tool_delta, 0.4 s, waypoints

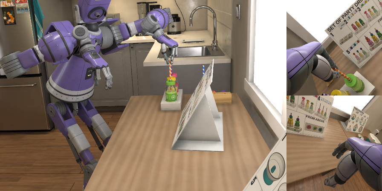R -190 322 1293, 0 100 1, 65 1 -76, 67, tips 15 6 125, 24 88 126, 7 88 125, -10 40 66. L 117 305 1606, 4 100 -1, -90 4 44, 0, tips 16 -34 125, 17 -53 126, 7 -44 67, -10 -41 60. Base. Camera 548, -2 28 96, 100 6 0

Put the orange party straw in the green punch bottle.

R500500500500500500501t500500500i500500500r500500500 L499500511t500494498i501505499m500500500r500500500 B500500500
